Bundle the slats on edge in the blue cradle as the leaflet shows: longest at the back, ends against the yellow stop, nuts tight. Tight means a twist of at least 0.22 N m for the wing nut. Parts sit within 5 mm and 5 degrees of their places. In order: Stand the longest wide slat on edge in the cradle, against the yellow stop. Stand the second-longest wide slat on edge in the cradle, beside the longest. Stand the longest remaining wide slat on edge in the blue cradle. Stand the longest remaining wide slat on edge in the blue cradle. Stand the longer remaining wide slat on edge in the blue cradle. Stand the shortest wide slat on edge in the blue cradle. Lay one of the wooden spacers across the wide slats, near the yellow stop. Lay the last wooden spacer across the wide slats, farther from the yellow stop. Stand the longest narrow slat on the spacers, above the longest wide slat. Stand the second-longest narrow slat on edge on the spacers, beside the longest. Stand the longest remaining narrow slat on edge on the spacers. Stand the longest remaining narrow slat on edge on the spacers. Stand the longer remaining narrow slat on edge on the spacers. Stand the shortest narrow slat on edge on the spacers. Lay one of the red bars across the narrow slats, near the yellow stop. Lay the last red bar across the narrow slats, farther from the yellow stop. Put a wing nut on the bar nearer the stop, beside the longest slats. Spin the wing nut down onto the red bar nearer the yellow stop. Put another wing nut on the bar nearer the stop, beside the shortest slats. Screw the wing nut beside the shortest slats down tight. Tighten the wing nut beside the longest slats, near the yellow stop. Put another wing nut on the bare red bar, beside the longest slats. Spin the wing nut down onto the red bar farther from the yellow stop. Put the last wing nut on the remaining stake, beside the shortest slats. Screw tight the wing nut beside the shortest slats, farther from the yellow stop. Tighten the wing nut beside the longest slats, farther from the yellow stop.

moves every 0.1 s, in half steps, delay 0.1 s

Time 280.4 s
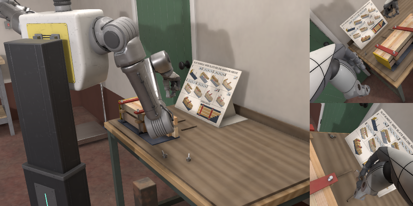C518 R506637685501600499549500587005t517536622i519567623m507548570r489546561e496632592 L406604746502600490401500486040t514477635i524421636m506421635r489421632e310515713

R411508602503508502500t500504499e530462599
R412506603503508502500t500504499e528452607
R411506605502508504500t500504498e526440617
R415506603501510503500t500504498e522430620
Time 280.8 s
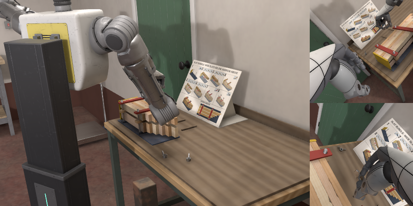C518 R487639707501600500556499583005t517536622i519567623m507548570r489546561e502623614 L406604746501600490401500486040t514477635i524421636m506421635r489421632e310515713

R422508595501510503500t500504499e491440610
R442514567t499504499e470466571
R465520537503502502500t499504499e470488533
R486516510t499504499
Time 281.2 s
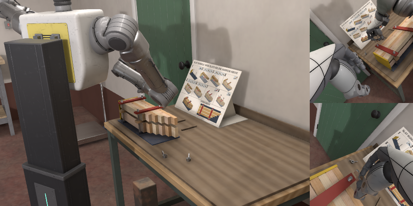C518 R472642725501600499560500580005t517536622i519567623m507548570r489546561e498615630 L406604746502599490401500486040t514477635i524421636m506421635r489421632e310515713

Rt499504499
R502500497501500503500t499504499
Rt499504499
R501500498t499504499
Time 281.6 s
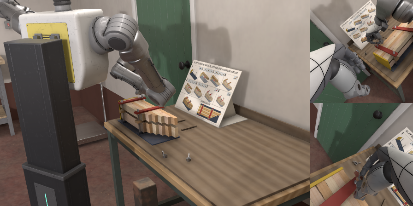C518 R472643726500600500560500580005t517536622i519566623m507548570r489546561e498615630 L406604746502600490401500486040t514477635i524421636m506421635r489421632e310515713

R501502498497500501500t499504499
R502504497t499504499
R502508497497500501500t499505498
R500512496t499505498
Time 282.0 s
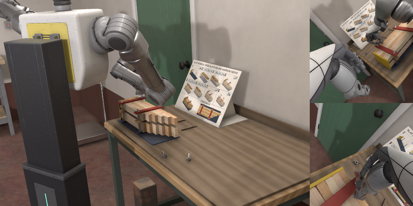C518 R472644726500600499560501580005t517536622i519566623m507548570r489546561e497615630 L406604746502599490401500486040t514477635i524421636m506421635r489421632e310515713

R499510497t499505499
R499508497t499504499
Rt499504499i501495498
Rt499505499
